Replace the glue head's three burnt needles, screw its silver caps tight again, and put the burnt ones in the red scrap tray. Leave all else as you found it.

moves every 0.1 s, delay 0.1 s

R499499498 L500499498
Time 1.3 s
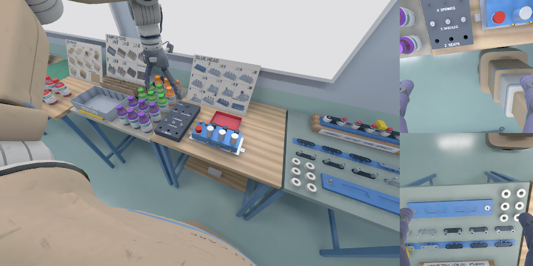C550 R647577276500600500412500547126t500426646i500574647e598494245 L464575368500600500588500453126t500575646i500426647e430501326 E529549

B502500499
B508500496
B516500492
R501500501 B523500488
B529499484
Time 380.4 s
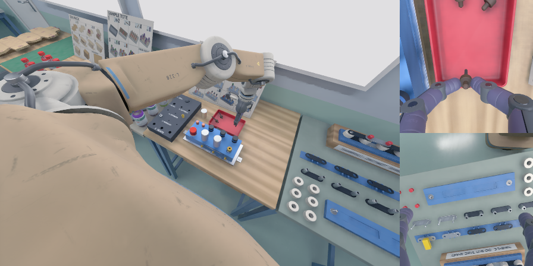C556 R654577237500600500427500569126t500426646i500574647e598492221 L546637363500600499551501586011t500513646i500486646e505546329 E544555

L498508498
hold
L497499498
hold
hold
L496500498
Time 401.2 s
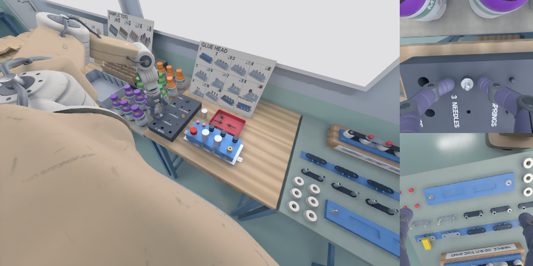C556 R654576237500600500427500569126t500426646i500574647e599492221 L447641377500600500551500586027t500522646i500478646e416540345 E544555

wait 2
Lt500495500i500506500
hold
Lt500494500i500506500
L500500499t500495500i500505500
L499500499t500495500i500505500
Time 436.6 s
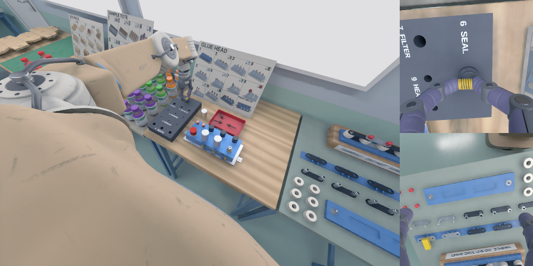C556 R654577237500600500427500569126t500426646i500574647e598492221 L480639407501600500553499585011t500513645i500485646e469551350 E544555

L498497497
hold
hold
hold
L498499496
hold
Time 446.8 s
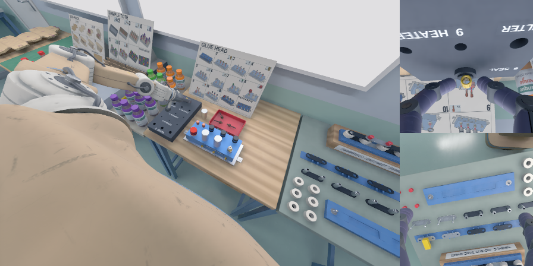C556 R654577237500600500427500569126t500426646i500574647e599492221 L478639405537571560415500553025t500521646i500479647e412554340 E544555

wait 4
L500499498
hold
hold
hold
L500498499
L500499499
hold
hold
hold
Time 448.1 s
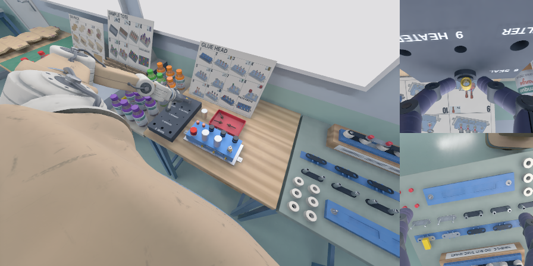C556 R654577237500600500427500569126t500426646i500574647e599492221 L478640405537571559415500553025t500521646i500479647e412555340 E544555

Lt500495500i500505500
hold
Lt500495500i500505500
Lt500495500i500505500
Lt500495500i500505500
Lt500495500i500505500
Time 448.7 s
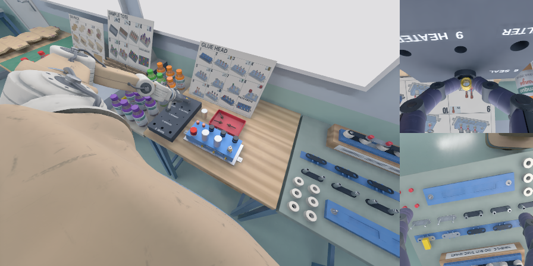C556 R654577237500600500427500569126t500426646i500574647e599492221 L478640405537571559415500553012t500514646i500486647e412555340 E544555

Lt500499499i500502499
Lt500497498i500507497
Lt500496498
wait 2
L500496499
L500495498
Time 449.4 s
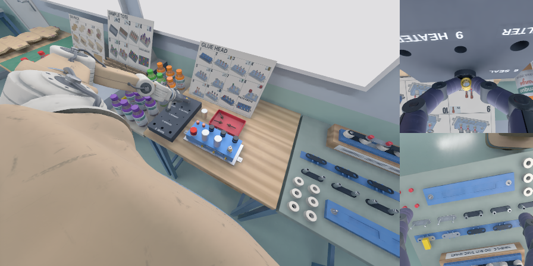C556 R654577237500600500427500569126t500426646i500574647e599492221 L478640405537571559415500553009t500513646i500487646e412555340 E544555

L499493498
L499491496
L500489491
L502489484
L506491477
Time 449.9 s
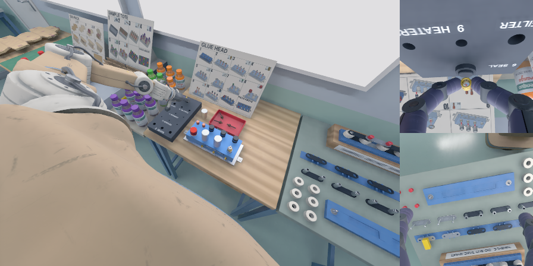C556 R654577237500600500427500569126t500426646i500574647e599492221 L478637403537571560415500553009t500513646i500487646e411553339 E544555

L508493474501502501500
L507496482506511508500
L503498492512521517500
L501499498516529524500
L500499499519534528500
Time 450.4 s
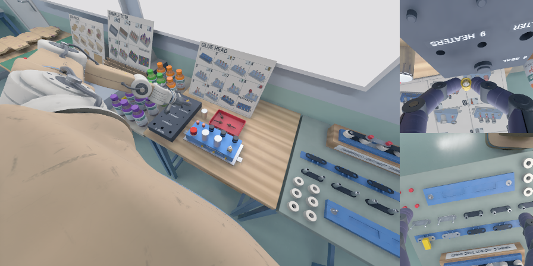C556 R654577237500600500427500569126t500426646i500574647e599493221 L481635395538571560424486564009t500513646i500487646e409551339 E544555

L500498499520537530500
L499498498521538532500
L500498498521539533500
L500498499522539533500
L500498499521539532500
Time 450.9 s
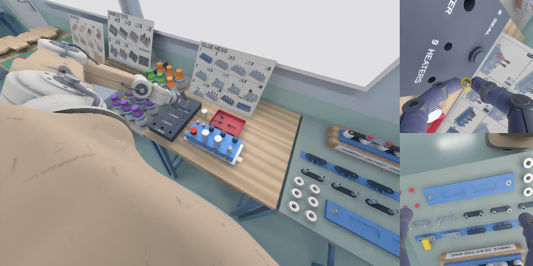C556 R654577237500600500427500569126t500426646i500574647e599492221 L481635395538571560495437578009t500513646i500487646e409551339 E544555

L500499498521538532500
L501498499521538532500
L501498499522539533500
L500498499521539532500
L500498498521538531500
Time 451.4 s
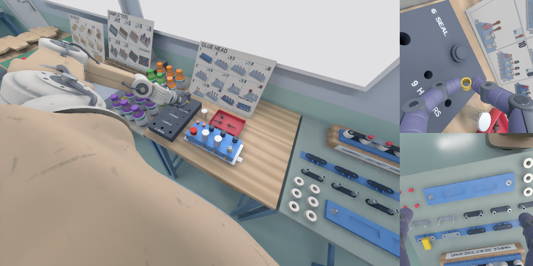C556 R654577237500600500427500569126t500426646i500574647e599492221 L481635395538571560573438527009t500513646i500487646e410551339 E544555

L499498499520537530500
L499498498520535529500
L499498498518531526500
L500498499514525521500
L500498499508515513500
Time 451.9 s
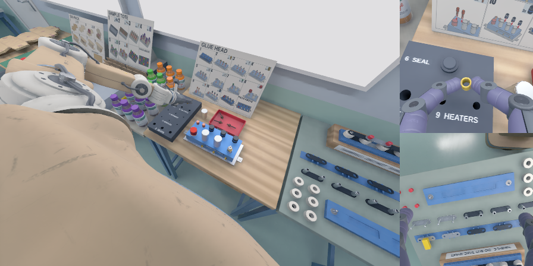C556 R654577237500600500427500569126t500426646i500574647e599492221 L481634395538570560590486459009t500513646i500487646e410550339 E544555

L500499499503506505500
L500499498
hold
hold
hold
L500501498500498500500
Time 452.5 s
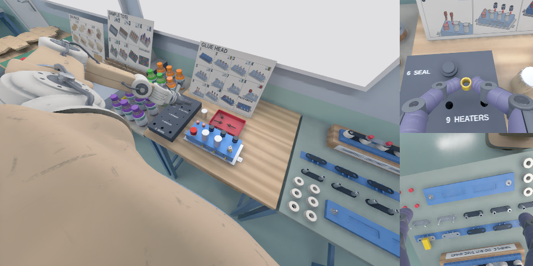C556 R654577237500600500427500569126t500426646i500574647e599492221 L481635395538571559584500446009t500513646i500487646e410550339 E544555

L501504498500496500500
L502507498501495500500
L502508498501496500500
L501508499500497500500
L500507498
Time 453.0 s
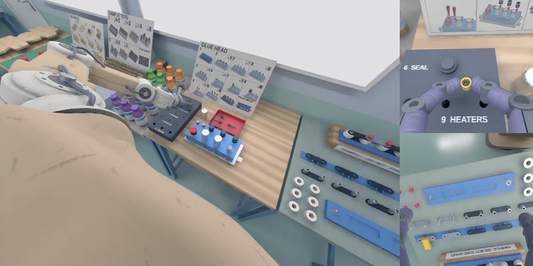C556 R654577237500600500427500569126t500426646i500574647e599492221 L482638395534571562588500452009t500513646i500487646e412553340 E544555

Le505501503
hold
hold
hold
L500500499
L500501499
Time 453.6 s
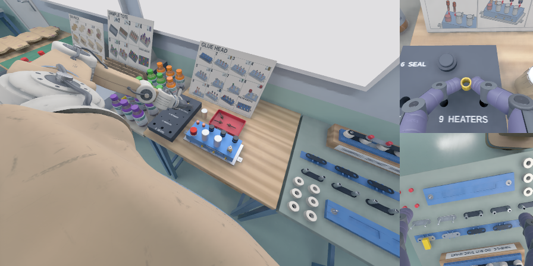C556 R654576237500600500427500569126t500426646i500574647e599492221 L482640395534571562588500452009t500513646i500487646e413553341 E544555

L500501499
L500501499
L500500498
hold
hold
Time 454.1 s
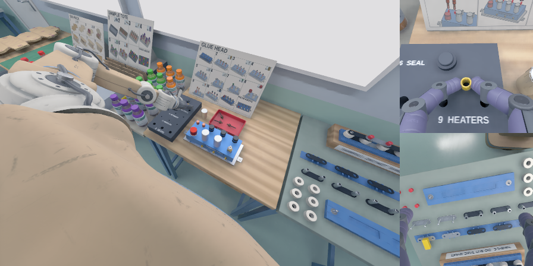C556 R654576237500600500427500569126t500426646i500574647e599492221 L482641395534571562588500452009t500513646i500487646e414554341 E544555

hold
Lt500498499i500503499
Lt500499500i500501500
L500498499t500502500i500498500
Lt500504500i500496500
Lt500509500i500491500
